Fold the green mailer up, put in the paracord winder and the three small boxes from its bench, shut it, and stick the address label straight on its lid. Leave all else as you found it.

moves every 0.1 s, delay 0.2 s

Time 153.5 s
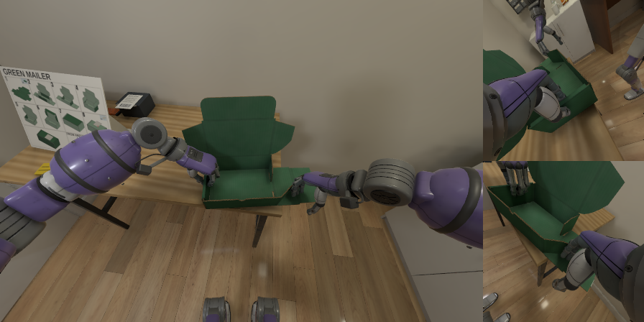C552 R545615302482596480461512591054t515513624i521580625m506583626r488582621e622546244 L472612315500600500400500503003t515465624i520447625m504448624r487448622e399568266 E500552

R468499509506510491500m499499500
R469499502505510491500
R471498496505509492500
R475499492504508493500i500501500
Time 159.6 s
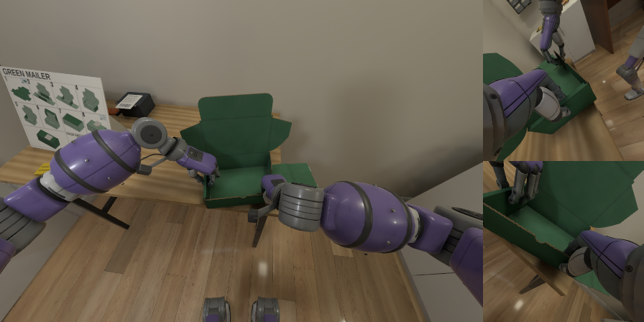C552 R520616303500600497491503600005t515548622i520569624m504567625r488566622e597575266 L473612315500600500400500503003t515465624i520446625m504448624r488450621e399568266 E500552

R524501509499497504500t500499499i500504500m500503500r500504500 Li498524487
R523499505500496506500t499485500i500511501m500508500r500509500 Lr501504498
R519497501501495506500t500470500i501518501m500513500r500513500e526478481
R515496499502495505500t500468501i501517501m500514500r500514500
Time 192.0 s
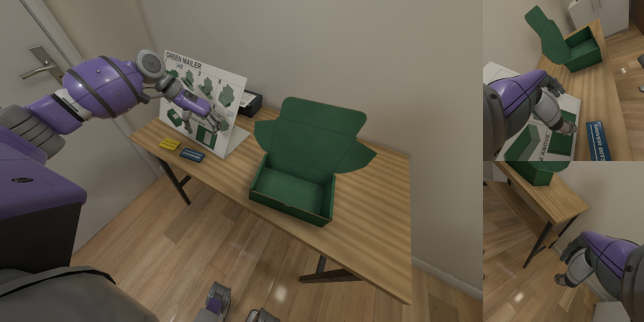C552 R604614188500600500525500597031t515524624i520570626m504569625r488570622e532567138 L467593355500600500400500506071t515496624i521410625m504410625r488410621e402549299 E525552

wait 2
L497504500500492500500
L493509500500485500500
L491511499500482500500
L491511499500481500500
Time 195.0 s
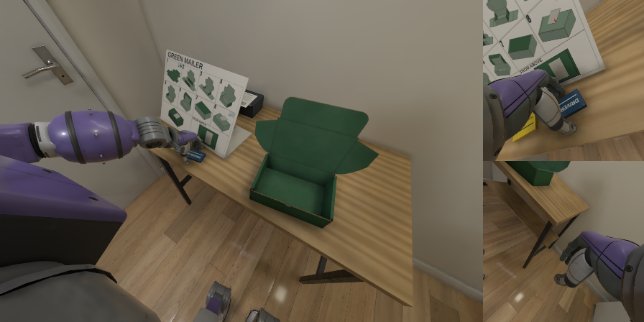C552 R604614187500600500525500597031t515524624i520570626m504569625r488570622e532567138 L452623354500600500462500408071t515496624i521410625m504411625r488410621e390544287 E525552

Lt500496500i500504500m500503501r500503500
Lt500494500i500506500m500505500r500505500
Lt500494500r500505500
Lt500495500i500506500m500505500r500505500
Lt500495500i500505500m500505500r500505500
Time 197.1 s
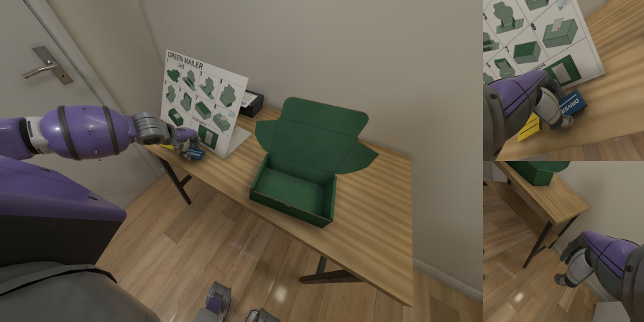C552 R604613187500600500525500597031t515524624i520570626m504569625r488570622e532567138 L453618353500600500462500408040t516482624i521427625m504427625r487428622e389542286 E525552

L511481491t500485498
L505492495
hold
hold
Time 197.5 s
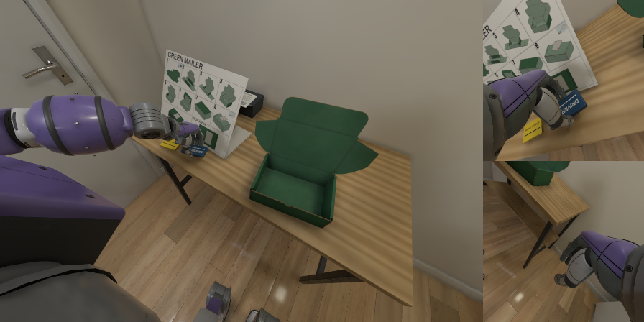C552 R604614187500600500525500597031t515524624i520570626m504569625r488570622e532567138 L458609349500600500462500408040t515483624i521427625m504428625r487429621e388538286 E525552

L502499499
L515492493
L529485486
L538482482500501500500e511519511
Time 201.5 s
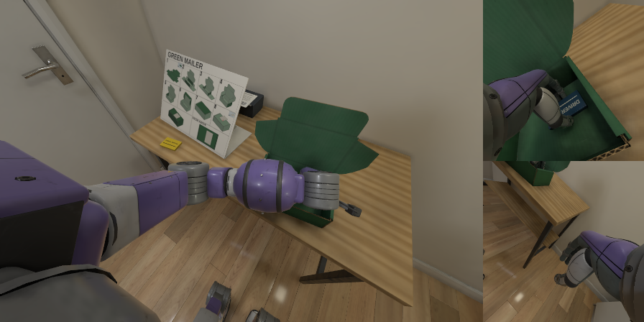C552 R604613187500600500525500597031t515524624i520570626m504569625r488570622e532567138 L554622311500600500461500408040t515483624i521428625m504428625r488429622e469584299 E525552

Lt500496500i500502500m500501500r500501500
Lt500501500i500499500m500499500r499499500
Lt500501500i500499500m500498500r500498500
Lt500501500i500498500m500498500r500498500
Lt500502500i500497500m500497500r500497500
Lt500505500i500493500m500493500r500493500
Lt500508500i500490500m500491500r500490500
Li500490500m500492500
Lt500502500i500492500m500494500
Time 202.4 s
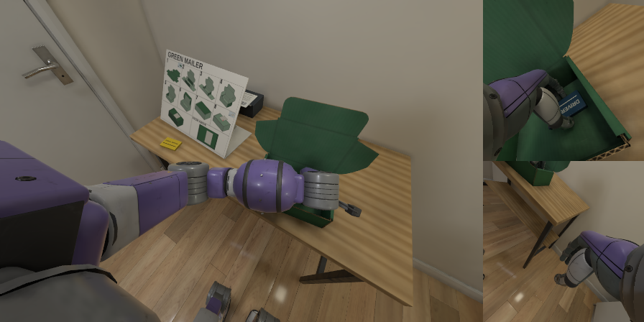C552 R604613187500600500525500597031t515524624i520570626m504569625r488570622e532567138 L554622311500600500461500408048t515486625i521423625m504423625r487424622e469584299 E525552

Lt500498500i500498500
Li500502500
Lt500497500i500501500
Lt500489499i500505500m500503500
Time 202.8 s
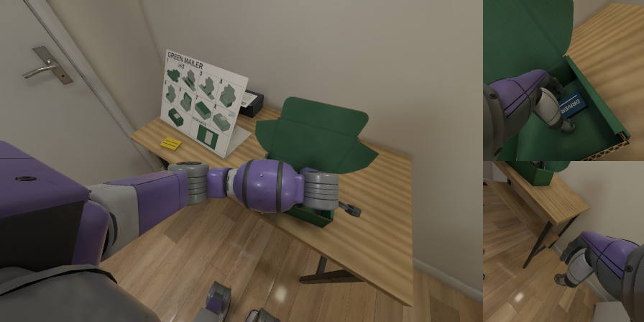C552 R604613187500600500525500597031t515524624i520570626m504569625r488570622e532567138 L554622311500600500461500408062t515491625i521413625m504416625r487416622e469584299 E525552

Lt501481498i499510500m500506500
L500499500
L500493500t500495500m500503500
L500486500t500502501i500503500m500505500r500511499
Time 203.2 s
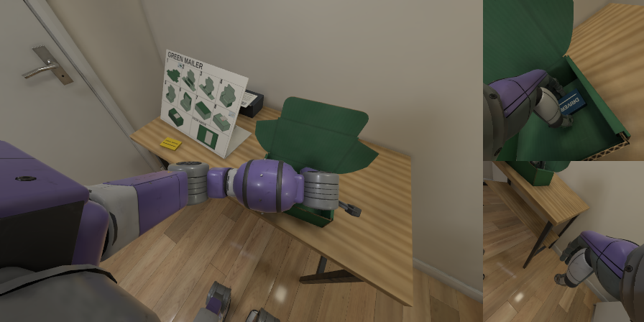C552 R604613187500600500525500597031t515524624i520570626m504569625r488570622e532567138 L554622311500600500461500408043t515478624i521421625m504419625r487416622e469584299 E525552

L500482500t500505501i501500500m500503500
L500480500
L497478499
L494475498t500503500m500498500r500494500
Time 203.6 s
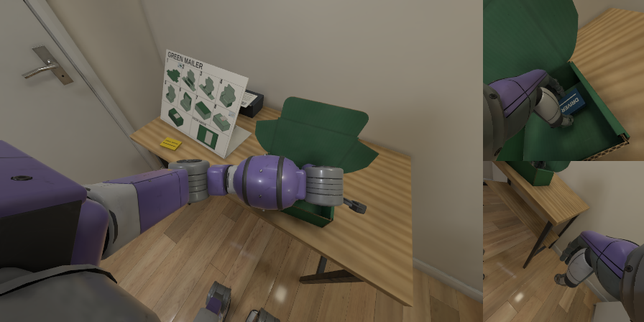C552 R604613187500600500525500597031t515524624i520570626m504569625r488570622e532567138 L553616311500600500461500408044t515481625i521421626m504423625r487426621e470583300 E525552

L492474498t500507500i500496500m500494500r500490500e499491509
L492475499t500507500
L495484500
hold
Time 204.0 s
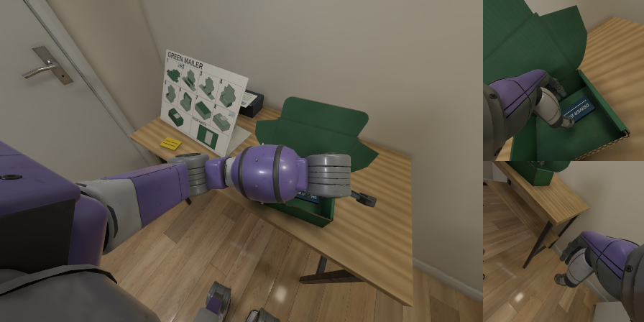C552 R604613187500600500525500597031t515524624i520570626m504569625r488570622e532567138 L551606310501600500461500408052t515486625i521419626m504419625r487419621e470580302 E525552

hold
hold
L485495504t500502500i500498500m500498500r500497500
L469490509t500508500i500492500m500492500r500492500
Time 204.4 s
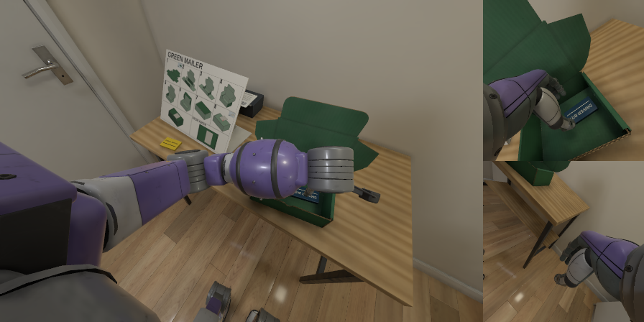C552 R604613187500600500525500597031t515524624i520570626m504569625r488570622e532567138 L550603310500600500461500408057t515489625i521417626m504417625r487417621e470579303 E525552

L460488512t500508500i500492500m500492500r500492500
L460489511m500494500e463494508
L458494513
L454498518
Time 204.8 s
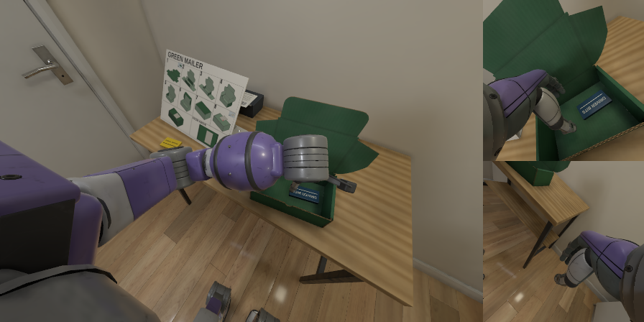C552 R604613187500600500525500597031t515524624i520570626m504569625r488570622e532567138 L538599313501600500460500408072t515497625i521410626m504410625r487409621e461578305 E525552

L453500520
L452500521
L452500521e444482495
L452501521
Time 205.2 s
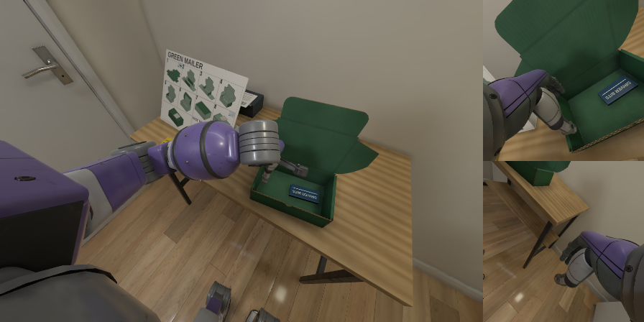C552 R604613187500600500525500597031t515524624i520570626m504569625r488570622e532567138 L519598321500600500460500408074t515498625i521409626m504409625r487408621e441576306 E525552

L450503523
L449506524
L449508525
L449508525
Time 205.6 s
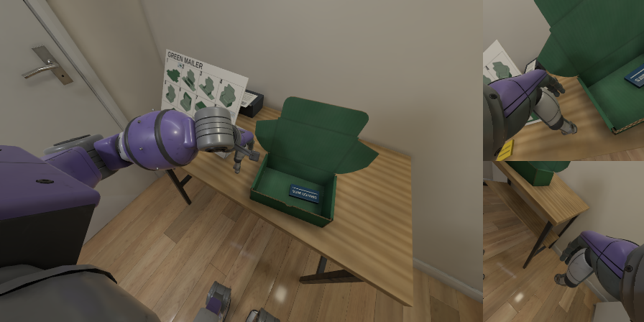C552 R604613187500600500525500597031t515524624i520570626m504569625r488570622e532567138 L499599330500600500460500408074t515498625i521409626m504409625r487408621e417567302 E525552

L448508526e458457479
L447509526
L448509526
L448509526
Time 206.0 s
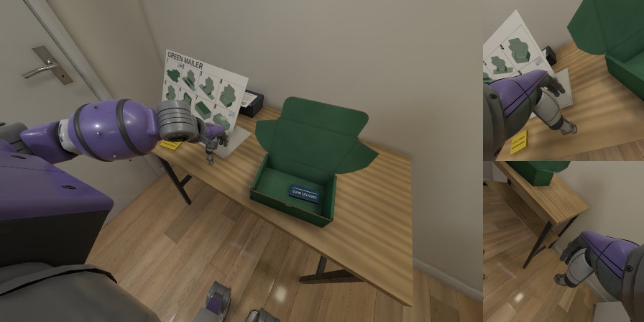C552 R604614187500600500525500597031t515524624i520570626m504569625r488570622e532567138 L477603340500600500460500408074t515498625i521409626m504409625r487408621e397553294 E525552

L447508526
L449508524
L455509523
L464510522
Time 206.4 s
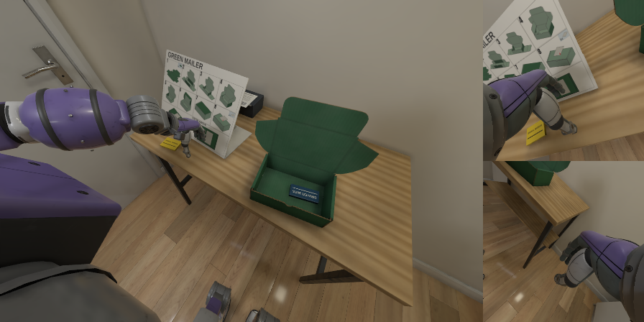C552 R604614187500600500525500597031t515524624i520570626m504569625r488570622e532567138 L456606351500600500460500408074t515498625i521409626m504409625r487408621e388537287 E525552

L469511521
L470511521
L470511520
L470510519
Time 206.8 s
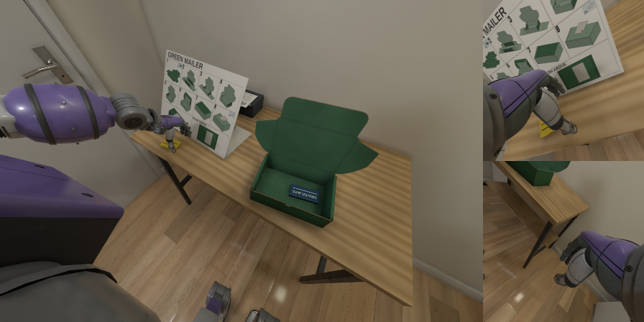C552 R604614187500600500525500597031t515524624i520570626m504569625r488570622e532567138 L440610360500600500460500408074t515498625i521409626m504409625r487408621e386532285 E525552

L469511520
L472511518
L482511512
L493511504
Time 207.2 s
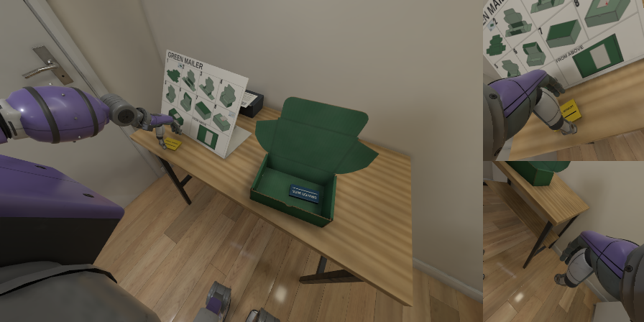C552 R604614187500600500525500597031t515524624i520570626m504569625r488570622e532567138 L428615368500600500461500408074t515498625i521409626m504409625r487408621e387535285 E525552

L499512500
L500512500
L500512500
L500511500
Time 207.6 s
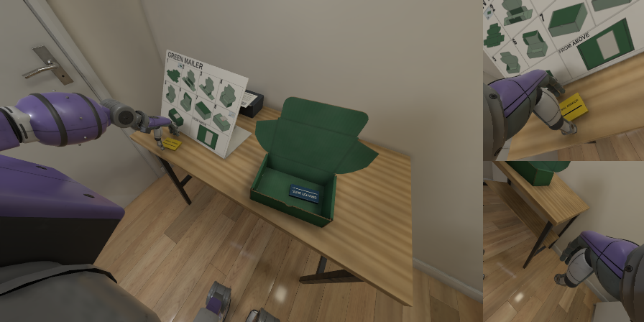C552 R604614187500600500525500597031t515524624i520570626m504569625r488570622e532567138 L425620370500600500461500408074t515498625i521409626m504409625r487408621e388539286 E525552

hold
L500502500500499500500
hold
hold
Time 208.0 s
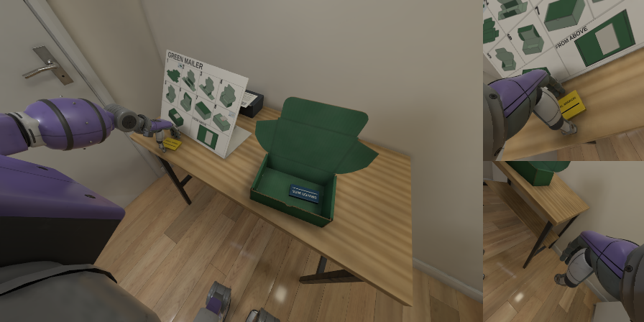C552 R604614187500600500525500597031t515524624i520570626m504569625r488570622e532567138 L425623370500600500461500408074t515498625i521409626m504409625r487408621e389541287 E525552

Lt500498500i500502500m500503501r500504500
Lt500496500i500504500m500505501r500506500
Lm500505500r500506500
Lt500496500i500504500m500505500r500506500
Lt500496500i500504500m500505500r500505500
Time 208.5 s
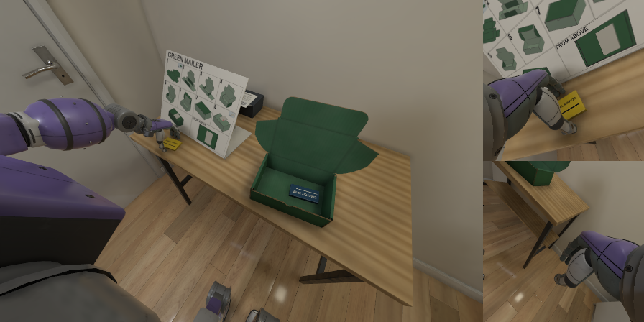C552 R604614187500600500525500597031t515524624i520570626m504569625r488570622e532567138 L425623370501600501461501408071t515496625i521411626m504410625r487412621e389541287 E525552

Li500504500m500505500r500505500
Lt500496500i500504500m500505500r500505500
Lt500496500i500504500m500505500r500505500
Lt500496500i500505500m500505500r500505500
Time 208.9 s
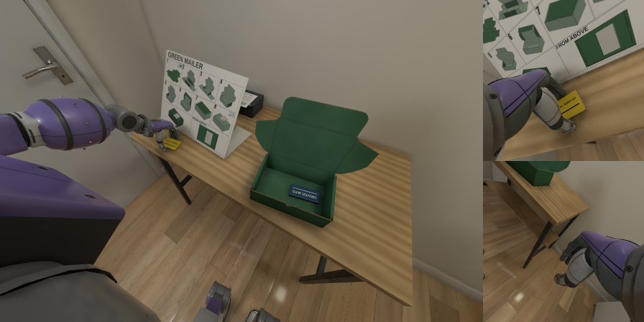C552 R604614187500600500525500597031t515524624i520570626m504569625r488570622e532567138 L425623370500600500461501408063t515493625i521416626m504414625r487419621e389541287 E525552

Lt500496500m500505500r500505500
Lt500495500i500505500m500505500r500505500
Lt500495500i500505500m500505500r500504500
Lt500500499i500505500m500505500r500499500
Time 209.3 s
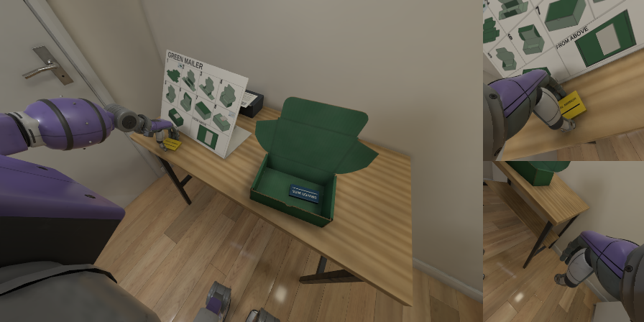C552 R604614187500600500525500597031t515524624i520570626m504569625r488570622e532567138 L425623370500600500461500408055t515490625i521419626m504421625r487425621e389541287 E525552

Li500505500m500505500
Li500506500m501500500
L499499499t500499501i500506500m500499500
L499495499t500499501i500507500
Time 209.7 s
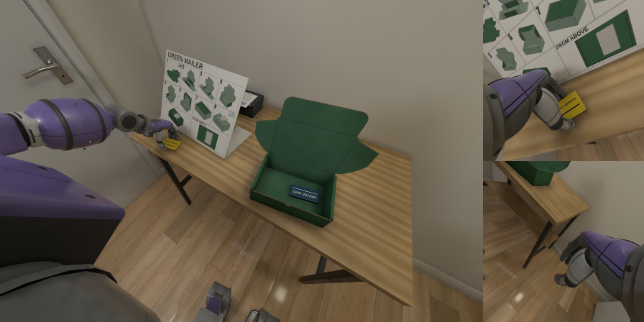C552 R604614187500600500525500597031t515524624i520570626m504569625r488570622e532567138 L425623370501600501461501408051t515490624i521422626m504426625r487426621e389541287 E525552

L499491500t500496501i500502500m500501500
L501489499t500490499i499503499m500502499
L506487496t501484498i499506498m500504499r500501500
L510485493t501483498i499509498m500504499
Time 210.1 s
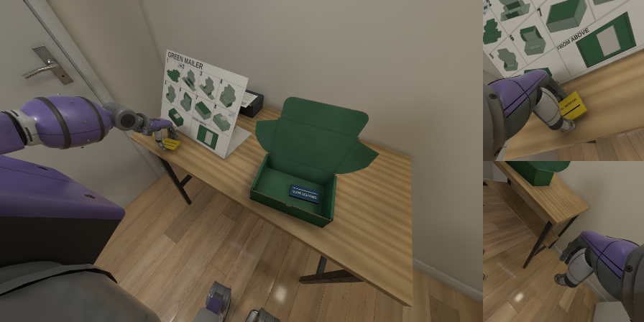C552 R604614187500600500525500597031t515524624i520570626m504569625r488570622e532567138 L424621370500600500461500408050t515491625i521427626m504425625r487425621e388540286 E525552

L513483492i500510498m500505499r500502500
L512485492i500511498m500506499
L508491495
L503497498r500502500
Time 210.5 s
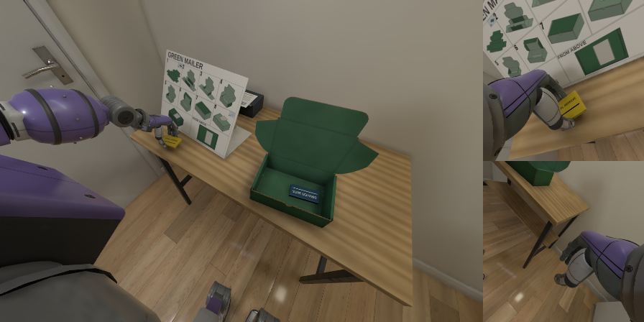C552 R604614187500600500525500597031t515524624i520570626m504569625r488570622e532567138 L428615368500600500461500408047t515488624i521425626m504425625r487426621e387535285 E525552

hold
hold
L508495495
L515490490
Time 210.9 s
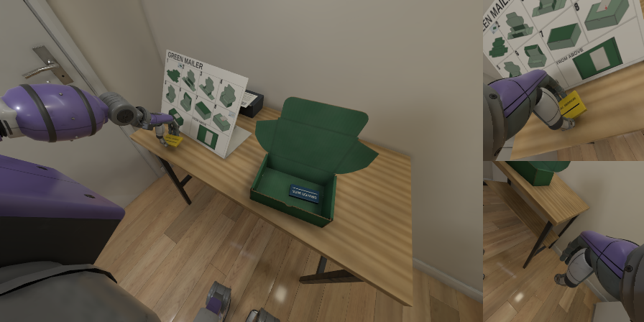C552 R604614187500600500525500597031t515524624i520570626m504569625r488570622e532567138 L430613366500600500461500408047t515488624i521426626m504426625r487428621e387533285 E525552

L519488488
L519489488500501500500
L519489488
L521488488
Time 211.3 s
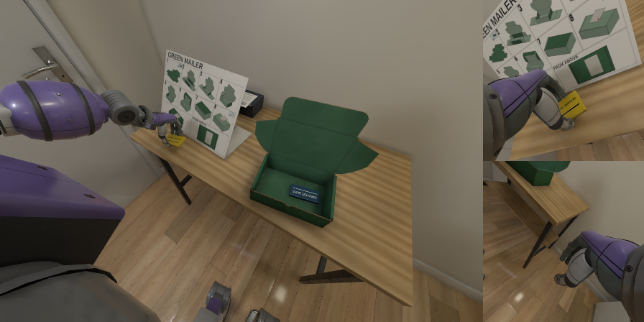C552 R604614187500600500525500597031t515524624i520570626m504569625r488570622e532567138 L435609363500600500461500408047t515488624i521426626m504426625r487428621e386531284 E525552

L526490486
L532492483
L535493481
L536493481
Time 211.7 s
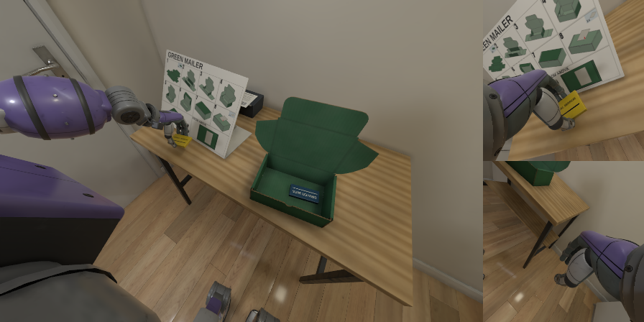C552 R604614187500600500525500597031t515524624i520570626m504569625r488570622e532567138 L444605358500600500461500408047t515488624i521426626m504426625r487428621e386530284 E525552

L537493481
L535493481
L536492480e511521511
L536492480
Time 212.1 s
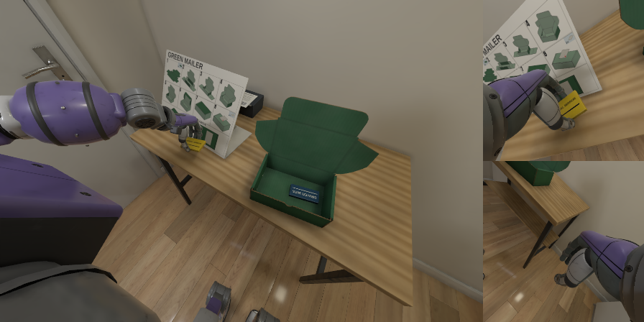C552 R604614187500600500525500597031t515524624i520570626m504569625r488570622e532567138 L459602350500600500461500408047t515488624i521426626m504426625r487428621e388536287 E525552

L536492480
L537494480
L539494481
L540497481
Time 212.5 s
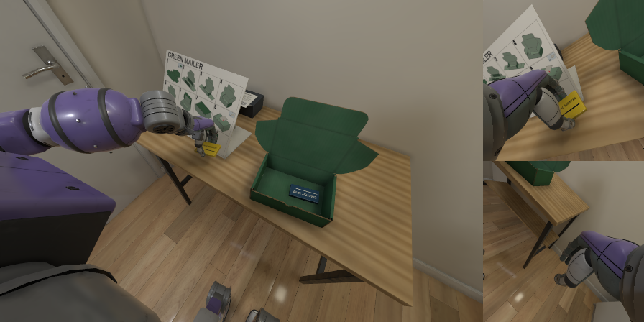C552 R604614187500600500525500597031t515524624i520570626m504569625r488570622e532567138 L474599342500600500461500408047t515488624i521426626m504426625r487428621e393546291 E525552

L540498481e536530519
L541498481
L541497482
L540497482
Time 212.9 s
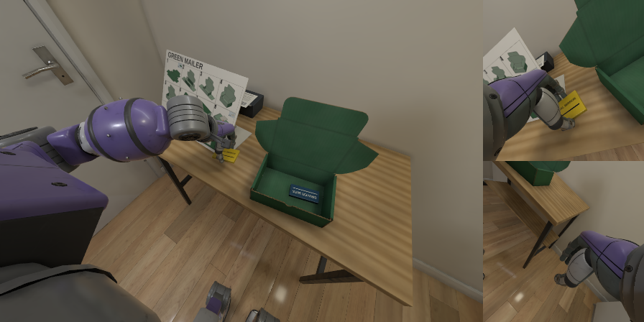C552 R604614187500600500525500597031t515524624i520570626m504569625r488570622e532567138 L490597334500600500461500408047t515488624i521426626m504426625r487428621e406559298 E525552

L536499485
L533501487
L531503489
L530502490
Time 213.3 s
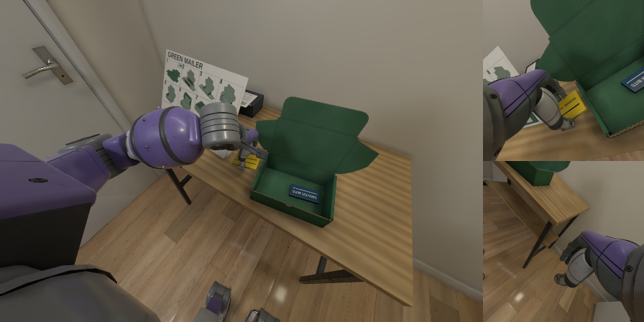C552 R604613187500600500525500597031t515524624i520570626m504569625r488570622e532567138 L506596327500600500461500408047t515488624i521426626m504426625r487428621e423569305 E525552

L530502489e533507505
L528503489t500484498r500502500
L525508492
L521513495
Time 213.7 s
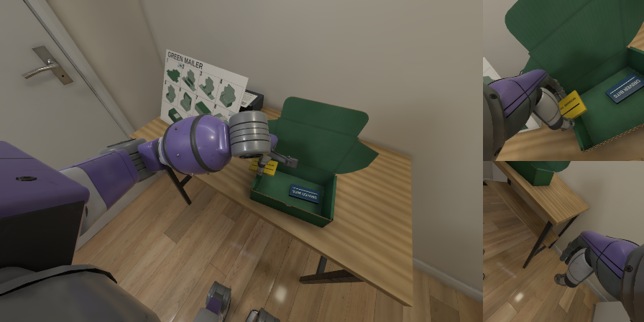C552 R604613187500600500525500597031t515524624i520570626m504569625r488570622e532567138 L519597322500600500461500408047t515488624i521426626m504426625r487428621e438574307 E525552

L518516497
L517517498
L511521500
L505524502
